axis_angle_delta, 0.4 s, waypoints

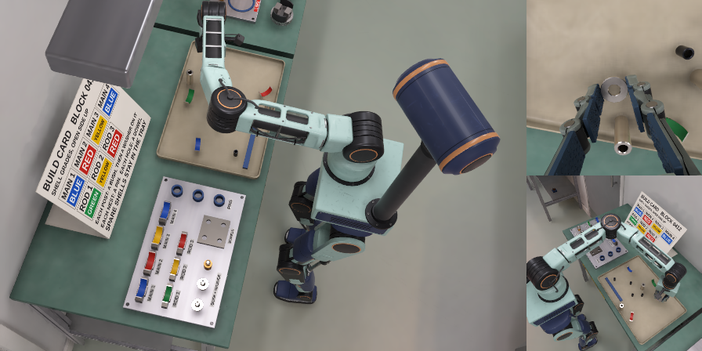R 504 -287 62, 0 0 -100, -49 87 0, 31. Base. Camera 256 789 1641, 0 -43 -90, -97 -21 10

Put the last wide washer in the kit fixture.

position: 0.0 0.3 2.8; rotation: 0.23 0.97 -0.05 0.1; gripper: 2.2
base: 0.0 0.0 0.0
